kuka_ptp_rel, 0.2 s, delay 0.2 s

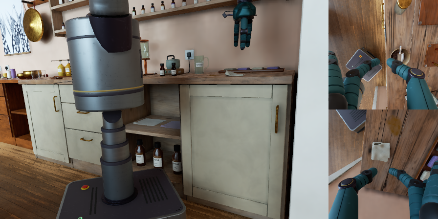R joints -18 60 -2 67 -19 62 -31, 799 37 1080, -4 0 -100, 52 86 -2, 39, tips 0 -35 232, 37 163 208, 0 32 235, -37 156 213. L joints -18 16 -126 132 29 35 95, -50 655 1164, -6 8 -99, 74 67 1, 22, tips 0 27 232, 37 -160 210, 0 -24 234, -37 -164 207. Torso joints 240. Camera -14 -1203 992, 24 95 -20, 97 -25 -5

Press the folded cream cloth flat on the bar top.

R: PTP_REL {A1 0.47, A2 2.15, A3 -0.15, A4 -0.83, A5 -0.18, A6 -1.43, A7 0.01}
R: GRIP(39.1)
L: PTP_REL {A1 5.95, A2 0.41, A3 0.50, A4 0.18, A5 2.96, A6 3.02, A7 -8.81}
SET_torso({t1 1.1})
